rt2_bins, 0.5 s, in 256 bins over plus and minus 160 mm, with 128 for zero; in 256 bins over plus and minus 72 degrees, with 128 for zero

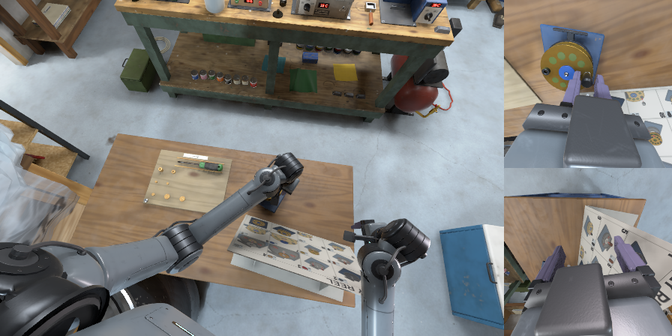R 401 -245 199, 0 0 -100, -86 -52 0, 94. L 475 50 106, 0 0 -100, -10 -99 0, 29. Base. Camera 210 27 911, 33 18 -93, 47 -88 0

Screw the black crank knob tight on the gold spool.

0 128 128 128 128 128 128 0 128 128 127 128 128 226 178 128 128 128
